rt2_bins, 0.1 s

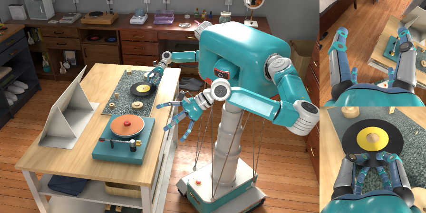R 243 -533 31, 80 29 -53, -11 -79 -60, 24, tips 0 -19 123, 18 0 123, 0 18 123, -18 0 123. L 592 259 374, 71 -35 -60, 24 -68 69, 126, tips 0 73 123, 73 0 123, 0 -73 123, -73 0 123. Base. Camera 1029 941 1026, -41 -71 -58, -86 52 -3

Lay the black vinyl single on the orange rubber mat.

0 128 128 128 128 128 128 220 128 132 127 124 128 128 128 124 128 132 128 128 128 128 128 128 128 128 0 128 128 128 128 128 128 128 128 128 128 128 128 128 128 128
